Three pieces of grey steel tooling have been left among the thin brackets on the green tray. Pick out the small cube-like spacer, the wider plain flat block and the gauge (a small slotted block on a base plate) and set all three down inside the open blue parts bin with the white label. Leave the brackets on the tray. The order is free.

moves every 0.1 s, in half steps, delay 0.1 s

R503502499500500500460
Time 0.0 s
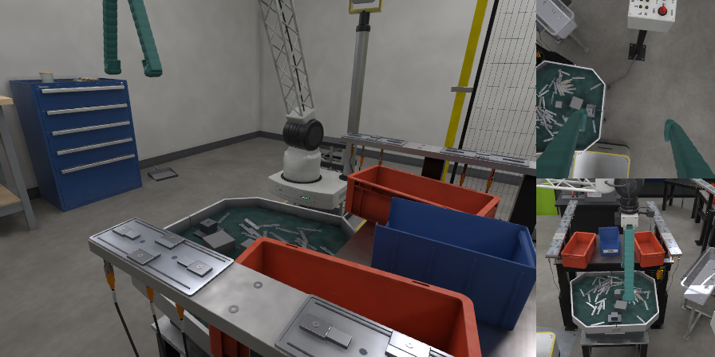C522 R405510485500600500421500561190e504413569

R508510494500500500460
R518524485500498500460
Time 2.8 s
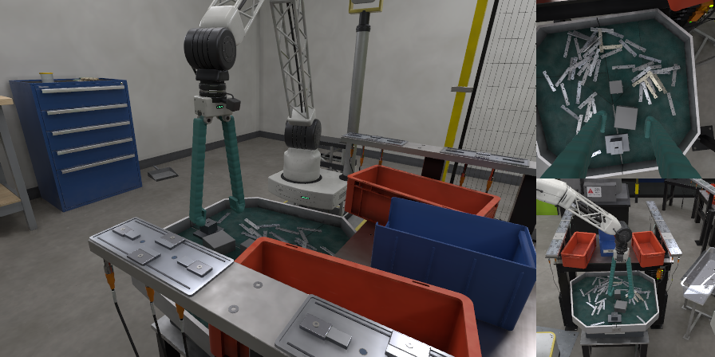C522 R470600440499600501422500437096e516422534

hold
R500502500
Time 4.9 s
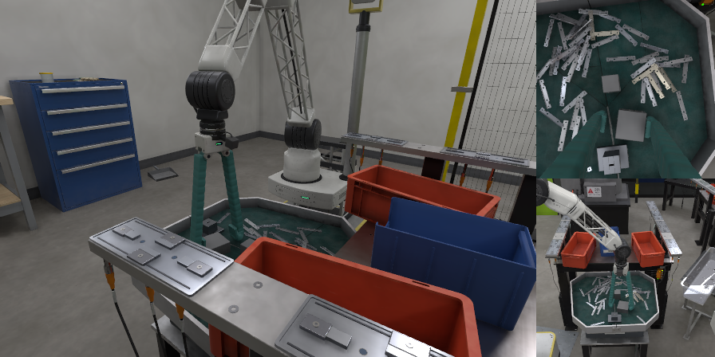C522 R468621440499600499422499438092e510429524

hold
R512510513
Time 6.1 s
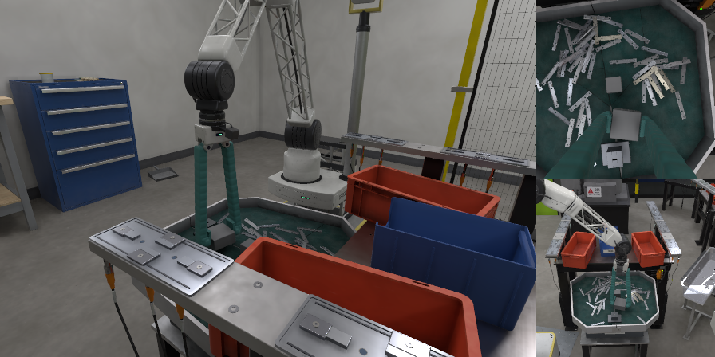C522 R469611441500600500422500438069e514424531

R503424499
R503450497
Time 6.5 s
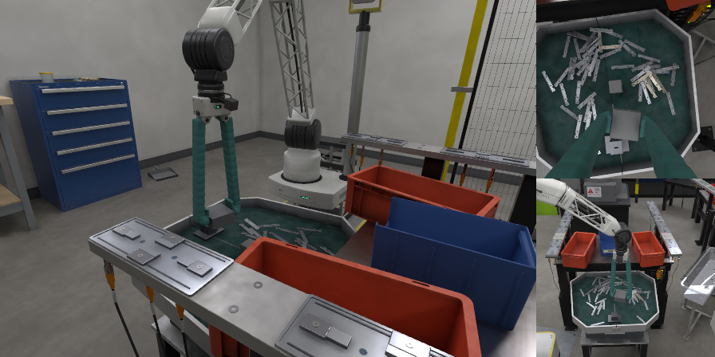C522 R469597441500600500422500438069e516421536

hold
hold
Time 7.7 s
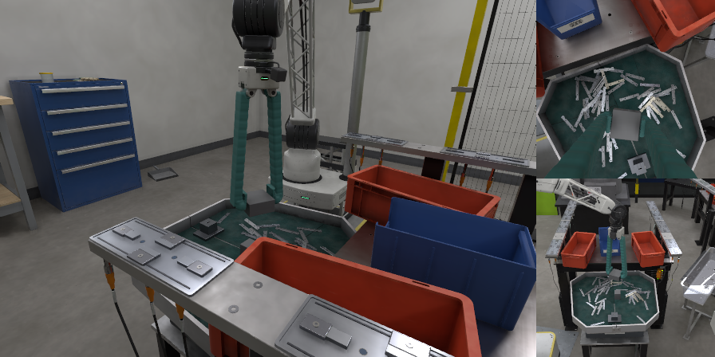C522 R502579425499600501407499462069e533420534

R590448449497536497500
R591444452499536497500
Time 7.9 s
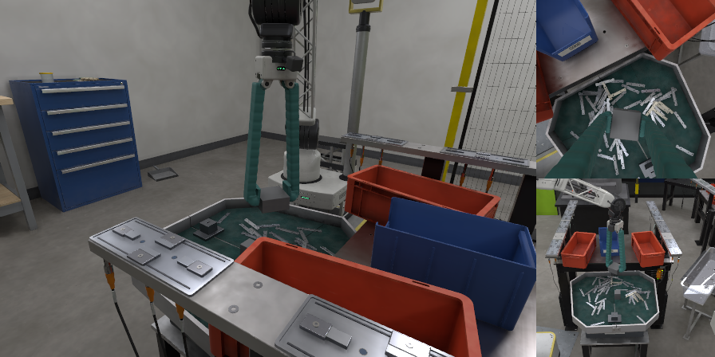C522 R511574419499600501403499475069e537420533

R592442450499536497500
R593446448499534497500
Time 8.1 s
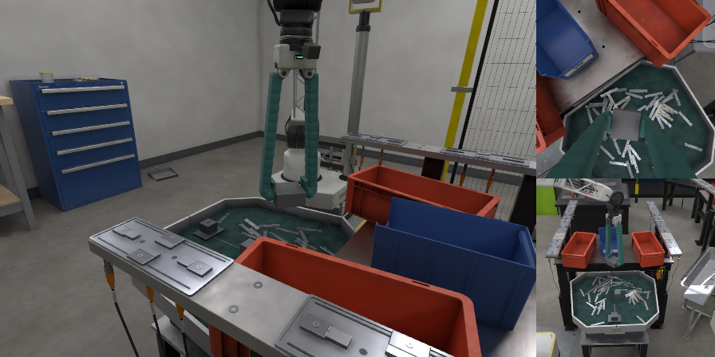C522 R520568415498600501401499488069e541421531

R595452447499534497500
R596458445499536497500
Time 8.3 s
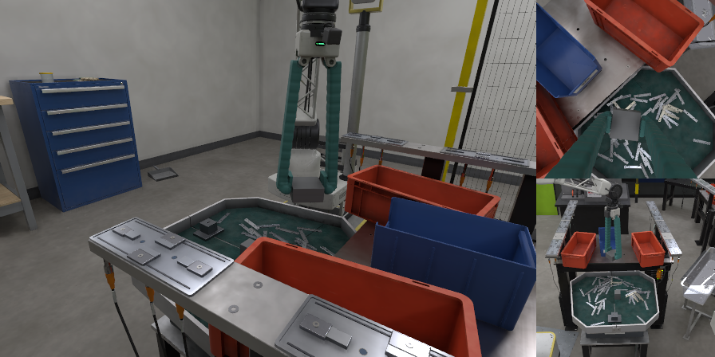C522 R530563409499600501400499500069e545422528

R598466445497536497500
R598474445497536497500
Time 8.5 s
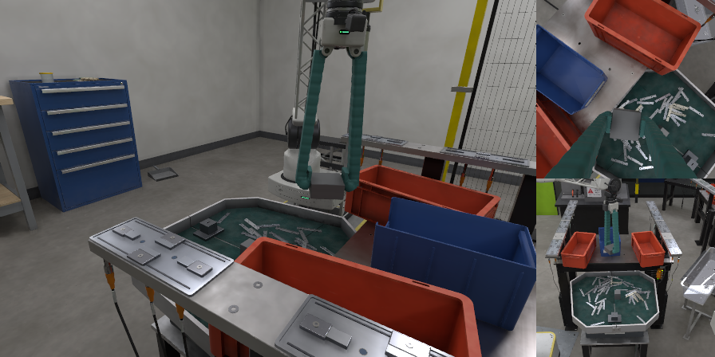C522 R540559404499600501401498514069e549424524

R600480444499536497500
R603484443499534497500
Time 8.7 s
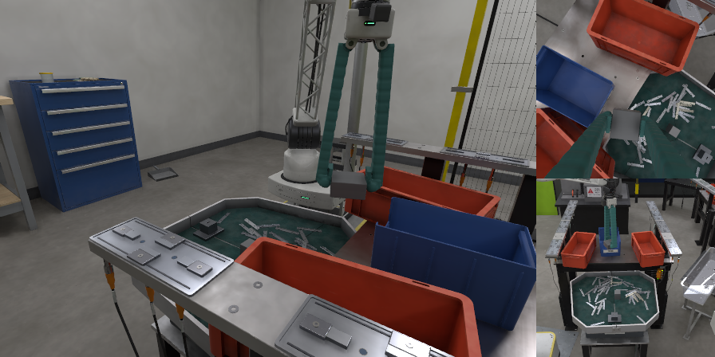C522 R551557399499600501404499527069e553426520

R601492442499532497500
R596498445498530499500
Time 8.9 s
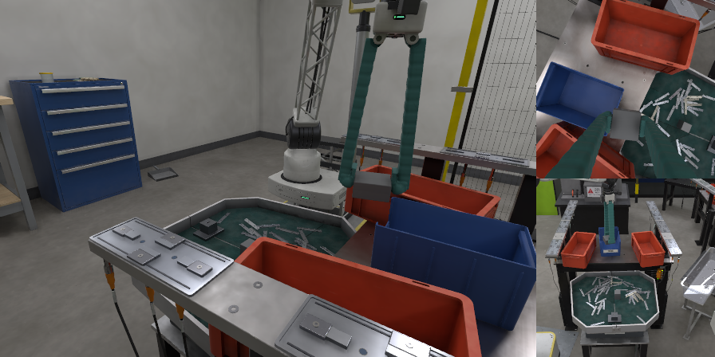C522 R562556393499600501408499539069e558430514

R594502444499526497500
R596500445499518497500
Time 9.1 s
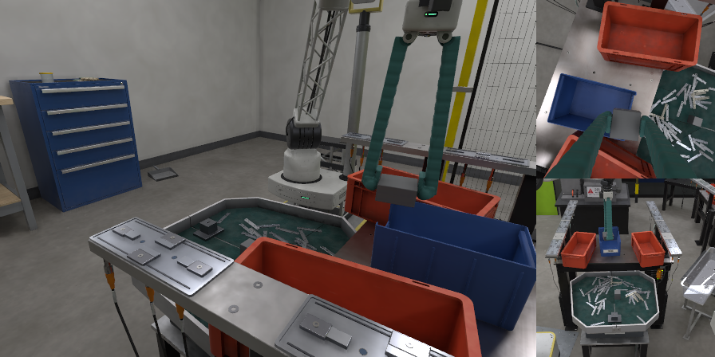C522 R572556387498600501413498548069e563434509

R595498449499510497500
R588498450
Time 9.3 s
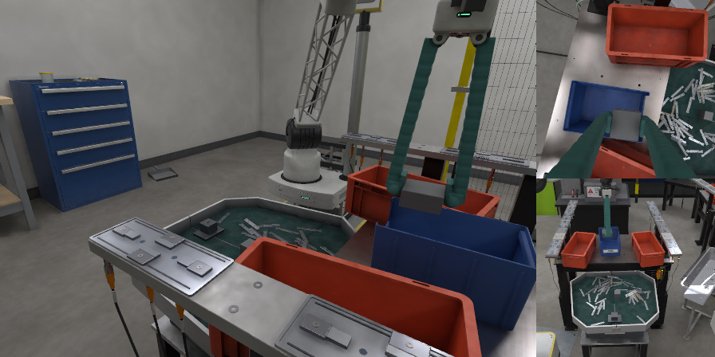C522 R582557382499600501415498553069e568439503

R569498461497502497500
R546496472
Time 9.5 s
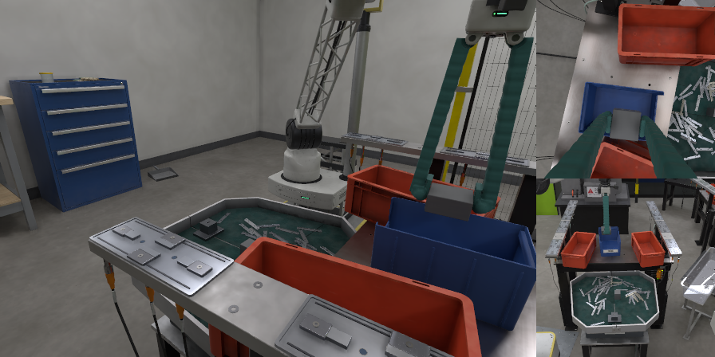C522 R591557377499600501416498554069e572443499

R522494486
hold
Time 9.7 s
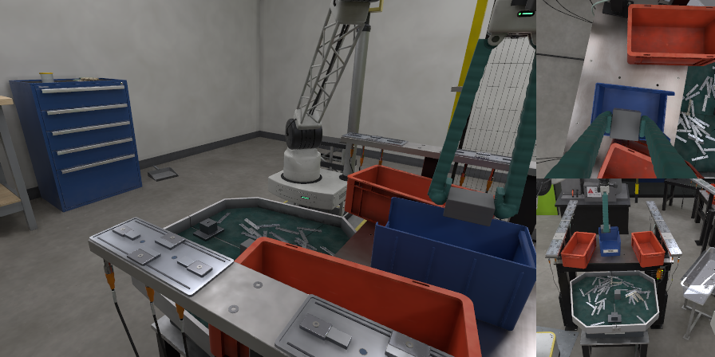C522 R595557375500600500416500555069e573444498

R500494500500500500500
hold
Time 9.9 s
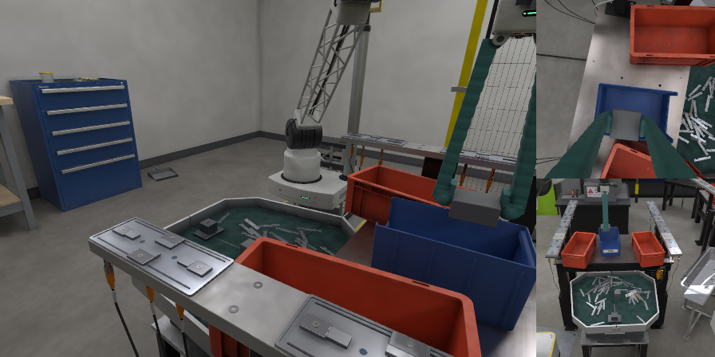C522 R595557375500600500416500555069e572443498

R501498498
R501514498
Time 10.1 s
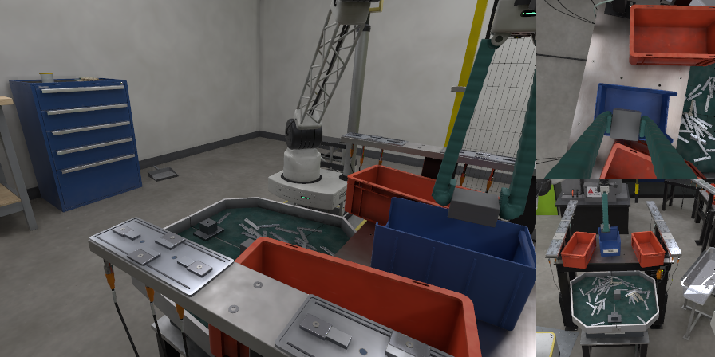C522 R595557375500600500416500555069e573444498

R502538501
R500570500
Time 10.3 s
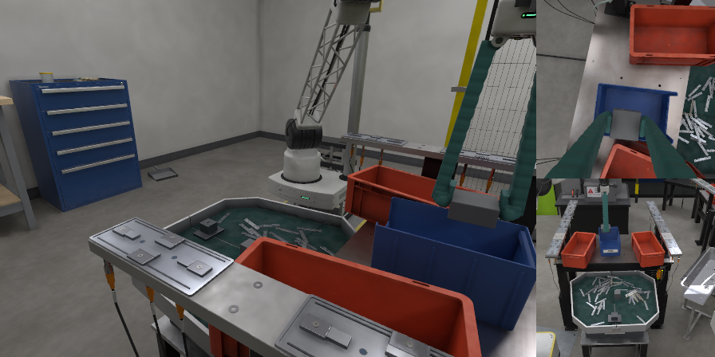C522 R595560374500600500416500555069e573444498

R497592501
R497600503
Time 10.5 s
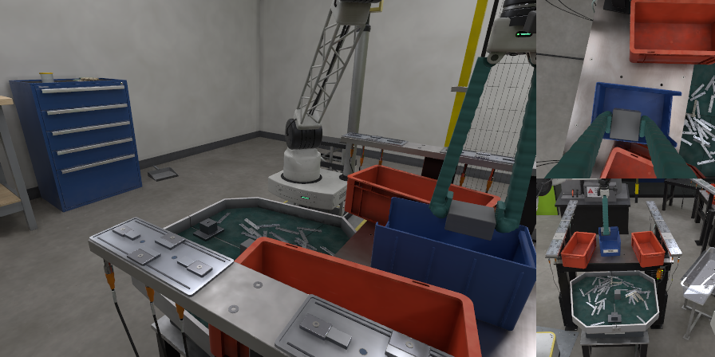C522 R595569375500600500416500555069e573445497

R498594506
R501574503
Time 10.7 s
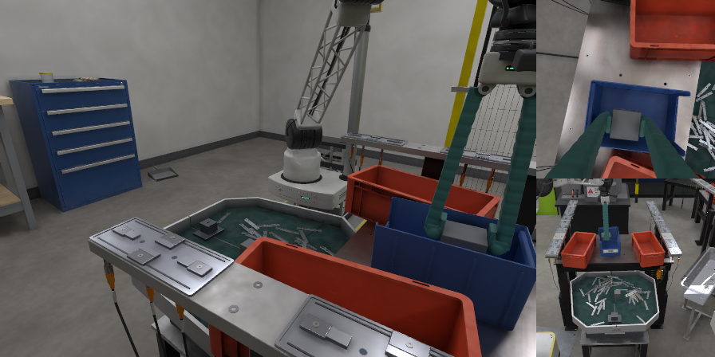C522 R595580375500600500416500555069e573446495

R503554499
R503534497
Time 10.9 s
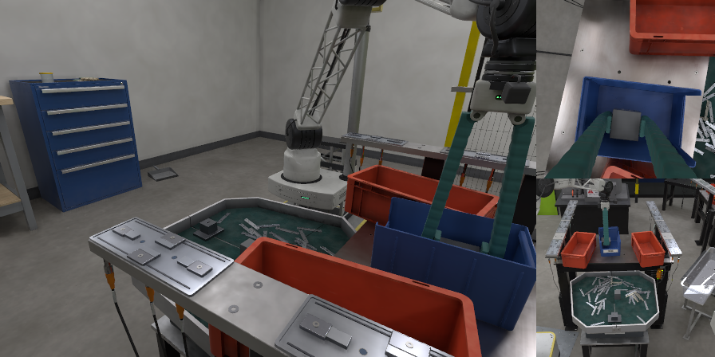C522 R595588375500600500416500555069e573448493

R501522496
R501508498
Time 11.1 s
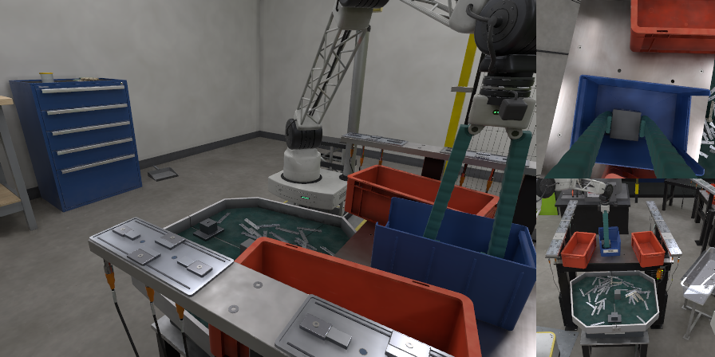C522 R595592375500600500416500555069e574449492

hold
hold
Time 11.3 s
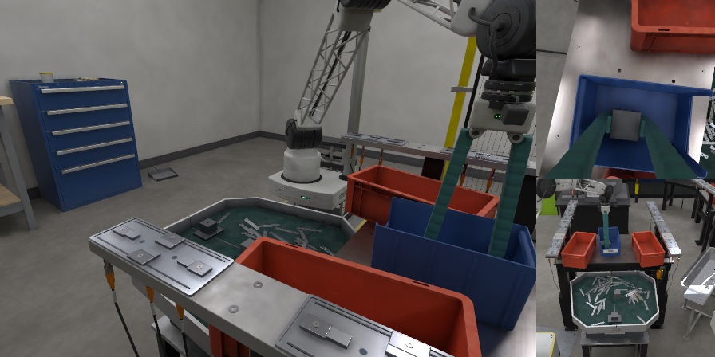C522 R595592375499600500416499555069e574449492

R503496499500500500500
hold
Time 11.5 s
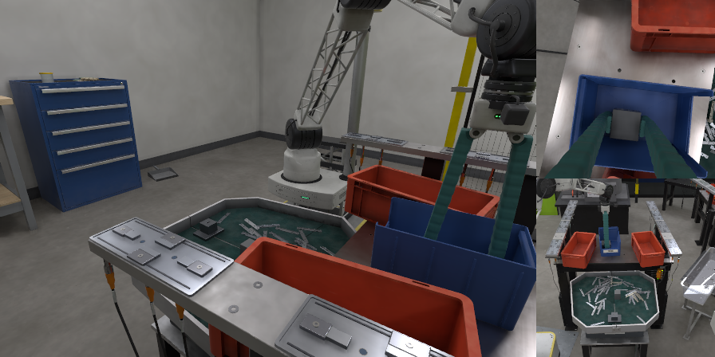C522 R595592375499600501416499555069e574449492

hold
hold
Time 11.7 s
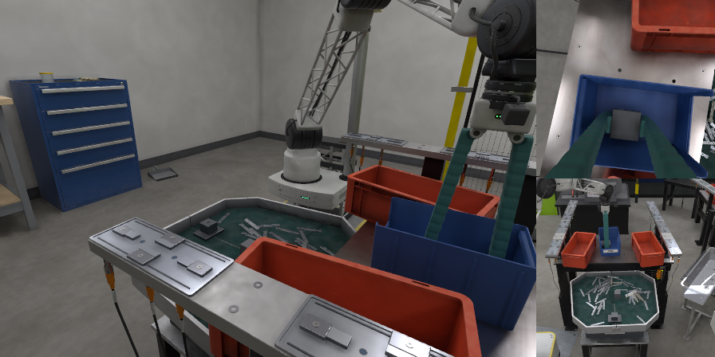C522 R595592375499600501416499555069e574449492

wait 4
R503494499500500500517
R503502499
hold
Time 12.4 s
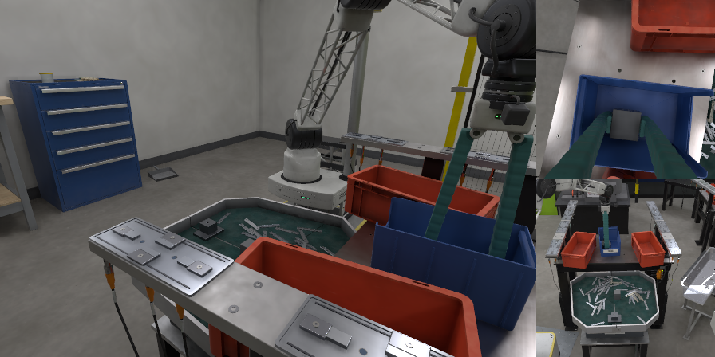C522 R595592375499600501416499555069e574449492

R500502500
R500504500
